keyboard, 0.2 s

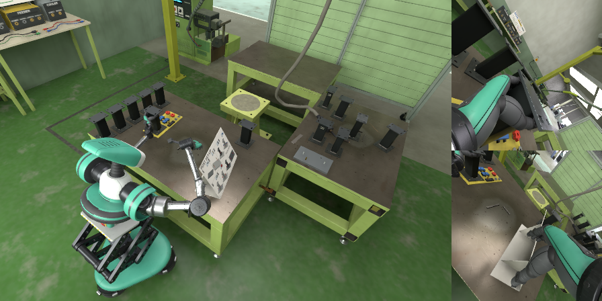R -145 1082 992, 0 100 0, 25 0 97, 96, tips 15 -12 123, 21 106 124, 4 106 125, -13 107 122, -28 104 102. L -524 1231 1585, 48 -17 86, 87 1 -49, 69, tips 16 -4 125, 21 -88 125, 4 -88 125, -13 -88 122, -28 -103 103. Base. Camera 1414, 4 72 69, 100 -6 0

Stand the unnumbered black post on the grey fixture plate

L> r9 x15
